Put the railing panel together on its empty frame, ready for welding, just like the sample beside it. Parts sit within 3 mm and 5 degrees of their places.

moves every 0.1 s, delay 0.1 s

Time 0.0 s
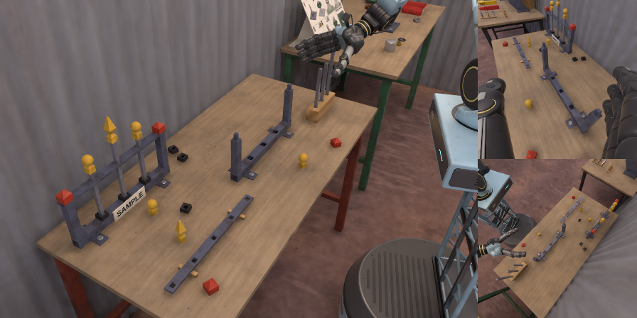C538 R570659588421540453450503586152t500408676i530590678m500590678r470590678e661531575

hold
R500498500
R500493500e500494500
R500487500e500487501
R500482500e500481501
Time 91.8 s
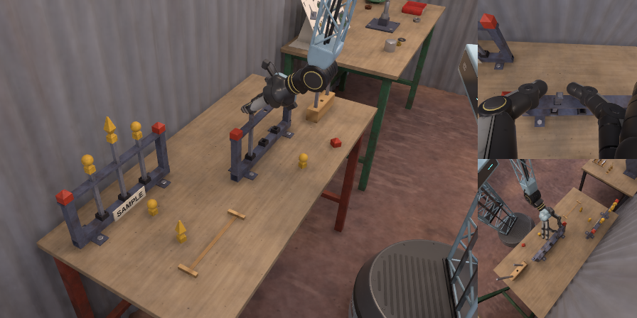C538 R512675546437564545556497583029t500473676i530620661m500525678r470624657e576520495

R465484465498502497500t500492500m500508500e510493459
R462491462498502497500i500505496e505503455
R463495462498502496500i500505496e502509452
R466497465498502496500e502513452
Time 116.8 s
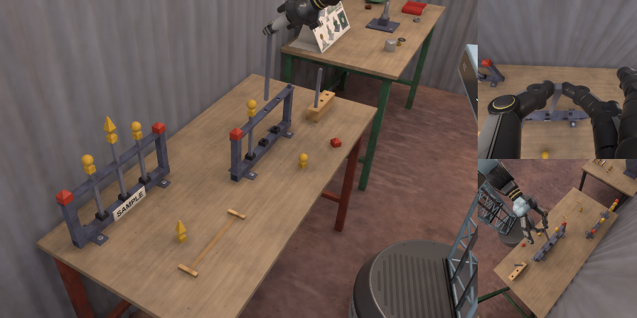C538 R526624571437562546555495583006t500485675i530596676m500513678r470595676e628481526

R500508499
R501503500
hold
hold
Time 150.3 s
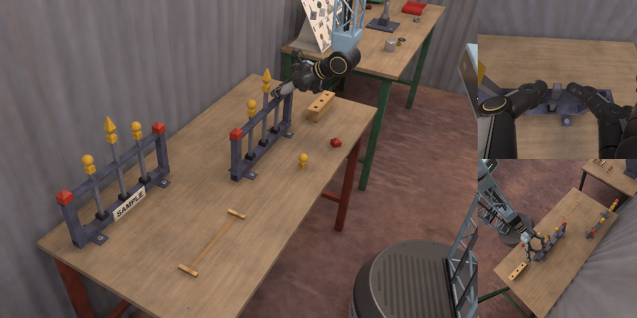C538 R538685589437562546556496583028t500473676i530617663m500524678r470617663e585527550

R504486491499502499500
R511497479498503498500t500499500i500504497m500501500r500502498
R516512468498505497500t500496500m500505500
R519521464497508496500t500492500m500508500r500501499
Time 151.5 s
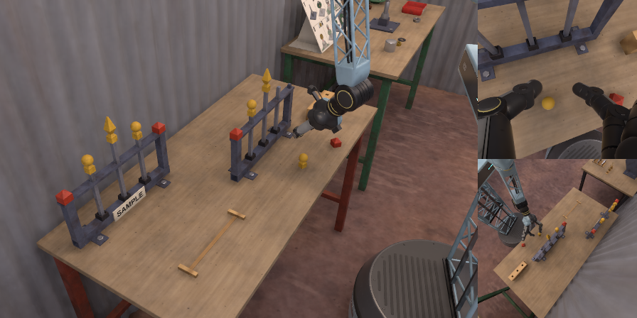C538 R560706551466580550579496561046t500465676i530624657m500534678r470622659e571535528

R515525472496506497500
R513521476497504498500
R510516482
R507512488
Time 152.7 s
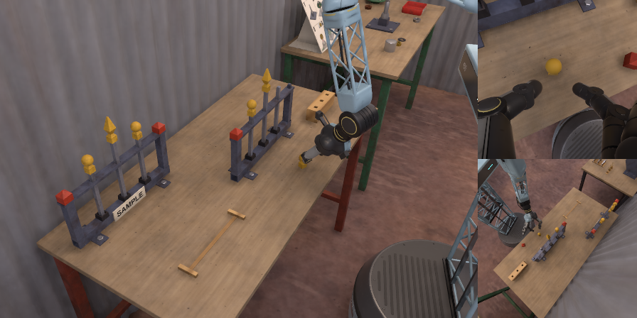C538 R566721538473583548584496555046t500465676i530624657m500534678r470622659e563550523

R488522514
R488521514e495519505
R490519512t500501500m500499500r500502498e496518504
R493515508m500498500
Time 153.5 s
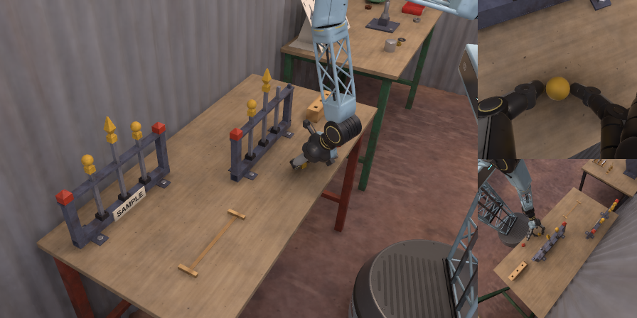C538 R560734546473583548584496555038t500468675i530622659m500529677r470621661e561562527

Rt500500501m500500501r500503497
Rt500503501m500498501
Rt500504500m500496500
Rt500505500i500503497m500495500
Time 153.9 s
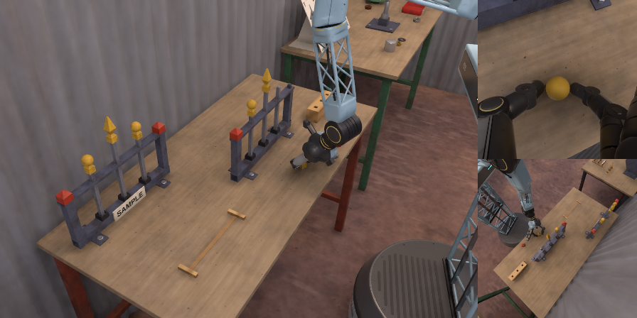C538 R560733546472583548584496555036t500469676i530622660m500528678r470622660e561562528

Rt500505500m500495500
Rt500505500m500495500
Rt500505500m500495500
Rt500505500m500495500
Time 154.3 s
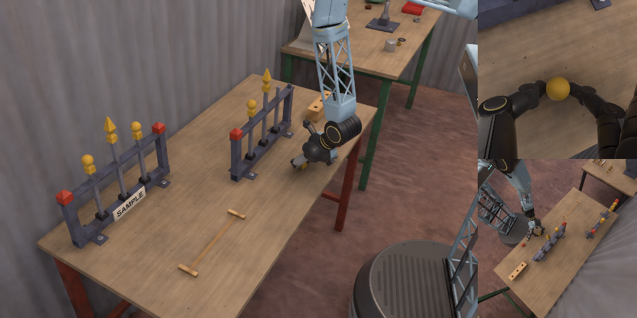C538 R560734546472583548584496555025t500473676i530621660m500522678r470621660e561562528

Rt500505500m500495500
Rt500505500m500495500
Rt500502500m500501500
Rt500505498i500502498m500492497r500503498
Rt500510496i500499501m500483493r500499501
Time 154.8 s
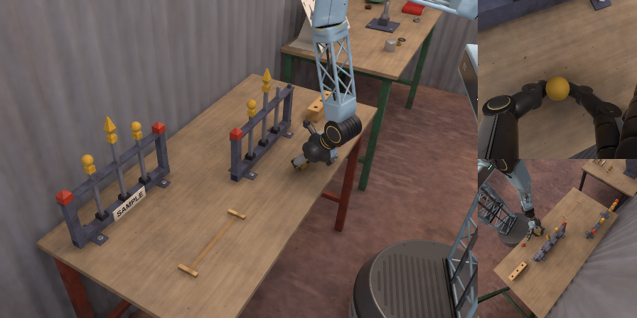C538 R560733546472583548584496555019t500477676i530621660m500519679r470621660e561562528

Rt500514494i500495504m500477490r500494505
Ri500493506m500479491r500492506
Rt500514495i500492506m500479491r500491507
R500499500t500512496i500493505m500482493r500493505
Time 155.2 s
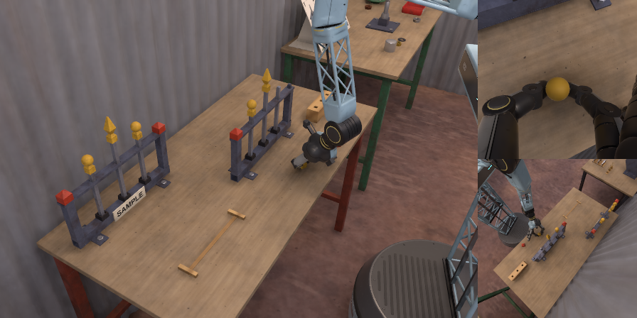C538 R560734546473583548584496555015t500479675i530615665m500517678r470615665e561562528

R500495500t500510497i500495503m500484494r500492505
R500489500t500506498i500498501m500490496r500494504
R501483500r500494504
R500480500m500490497r500494503
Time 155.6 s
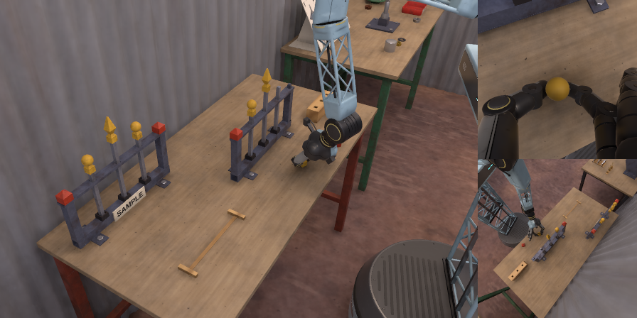C538 R560731546473583548584496555016t500478676i530603673m500517678r470607671e561560527

R500486500t500508497i500505497m500488495r500497501
R500495500t500509497m500485494r500499501
Rt500510496m500483493r500496502
Rt500512496m500481493r500497501
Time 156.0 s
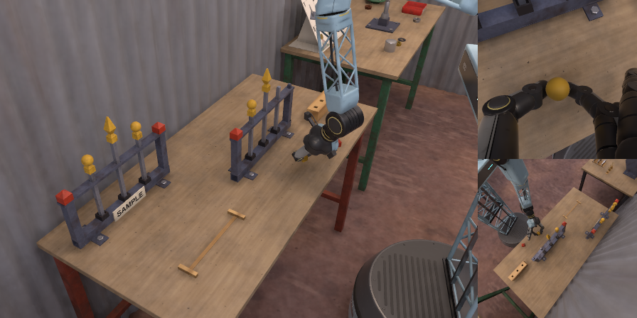C538 R560726546473583548584496555016t500478676i530606671m500517678r470604673e563554527

R500498501t500514495m500478491r500501499
R498491505501499500500r500499500
R496483510500497500500r500497501
R494473517500495500500
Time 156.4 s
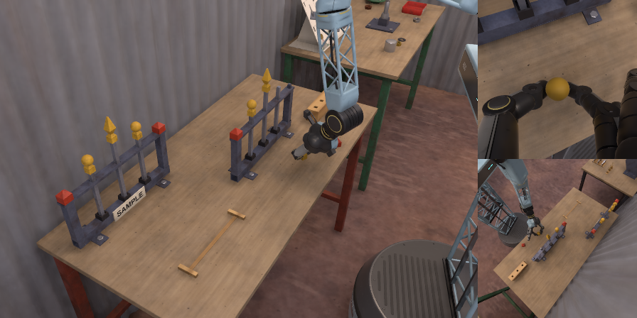C538 R559724547472583548583496556015t500478676i530608671m500517678r470600674e563553527

R492465523500493500500r500496501
R491461527500490500500
R490459529500488500500
R490459531500488500500
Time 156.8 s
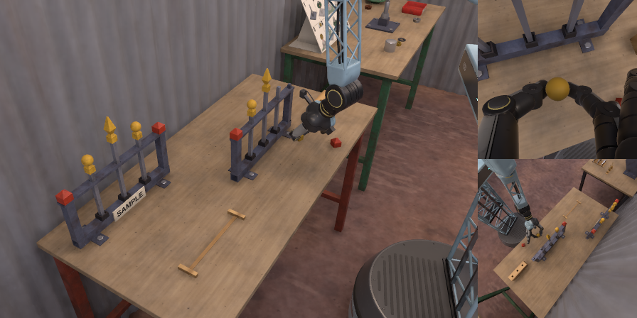C538 R555709557466583544575496566015t500478676i530608670m500517678r470595676e571538533

R489459531500488500500
R489460531500488500500
R489461531500488500500
R490463530500490500500e533468514
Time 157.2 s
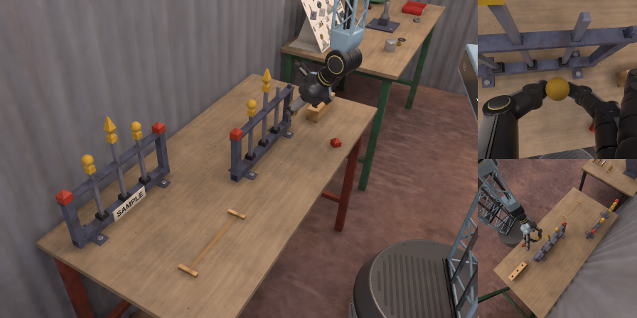C538 R550692571459583538562495578015t500478676i530608670m500517678r470595676e586520541

R490466528500492500500e530473510
R491472523500495500500
R493477518
R495483513500499500500
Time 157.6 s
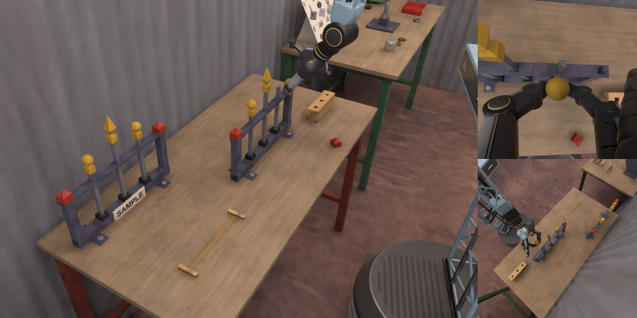C538 R546678582456583533554495584015t500478676i530608670m500517678r470595676e598508546

R496488509
R498494505
hold
hold
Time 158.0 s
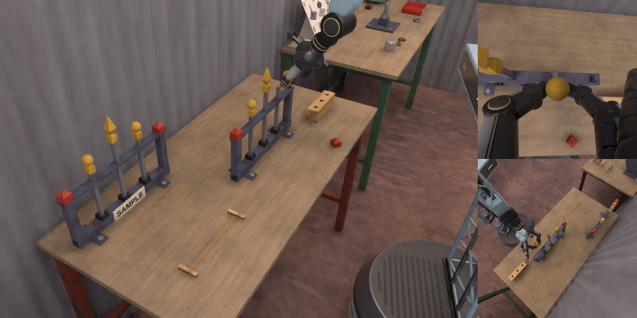C538 R545674585456583533553495584015t500478676i530608670m500517678r470595676e603505546

hold
R498500501
R496500502499500501500
R495500502
R496500503
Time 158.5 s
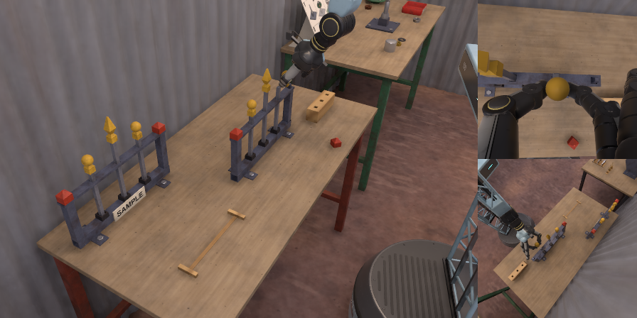C538 R543674586455583532553496584015t500478676i530608670m500517678r470595676e603505547

R495500503
R495500503
R496500503
R496501502
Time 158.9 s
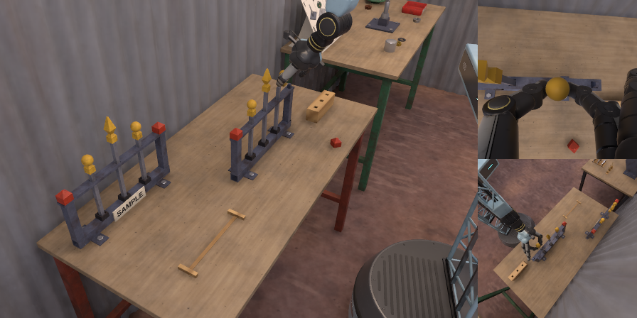C538 R541675587455583532553496584015t500478676i530608670m500517678r470595676e602506548

R496501502
R496501502
R496501503499500501500
R496502502
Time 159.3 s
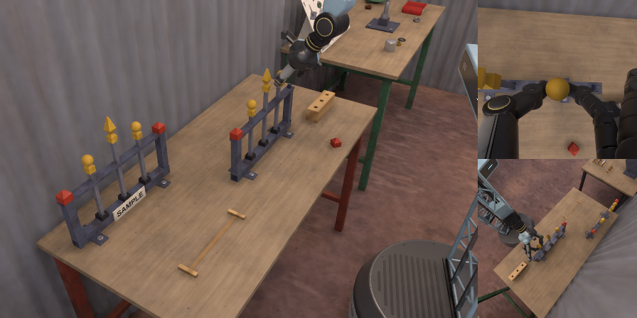C538 R539675588455583532553496585015t500478676i530608670m500517678r470595676e602507548

R497503502
R497503501
R499504501
R500505501
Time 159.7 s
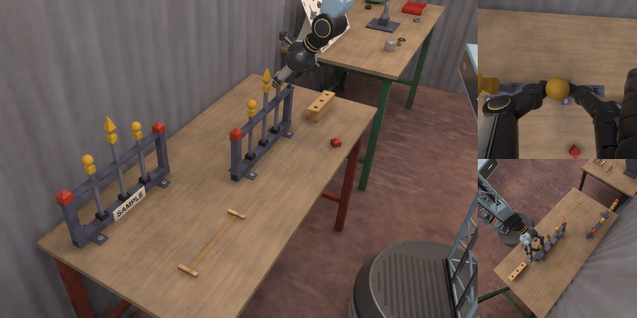C538 R538677589454583532553497585015t500478676i530608670m500517678r470595676e601508550

R500505500
R500505499
R500505500
R500505500
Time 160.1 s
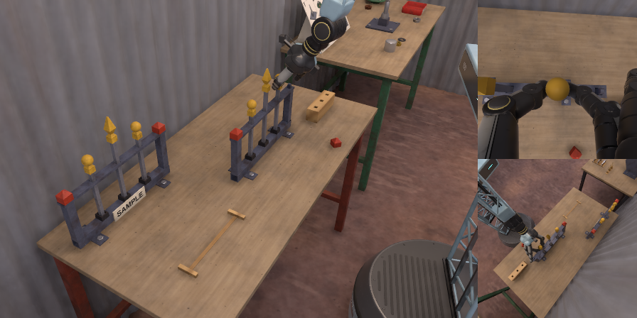C538 R538679589454583532553497585015t500478676i530608670m500517678r470595676e600510551

R500504500
R500504500
R500505500
R501505500
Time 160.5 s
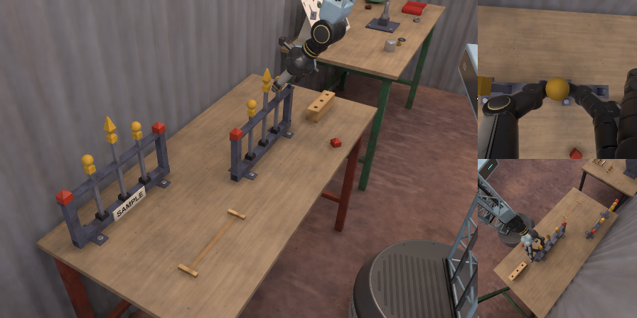C538 R538681589454583532553497585015t500478676i530608670m500517678r470595676e599512552

R501503500
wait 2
Rt500507498m500489496
Rt500499500m500499500
R500502499m500501500
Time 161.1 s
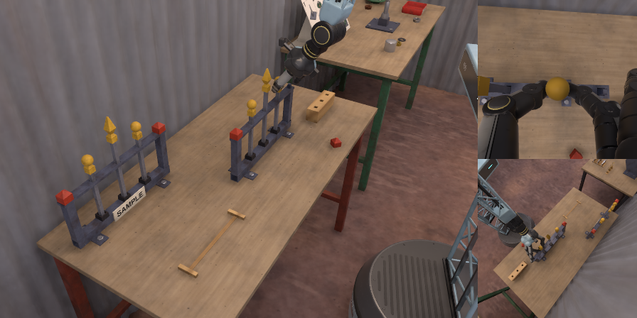C538 R538682589454583532553497584016t500478676i530608670m500517678r470595676e598513553

Rt500499500
hold
R501500500t500499500i500501499m500501500r500502499
Rt500495500i500502499m500505500r500504498
Rt500490500i500507495m500511500r500516492
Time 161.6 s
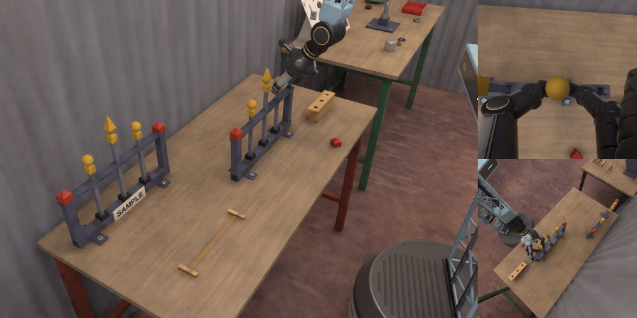C538 R538682589454583532553497585019t500476676i530608671m500519678r470595676e598513553

Ri500509493r500520489
Rt500496500i500507494m500506500r500516490
R500498500i500509493m500501500r500514490
R500488500i500510492r500510492
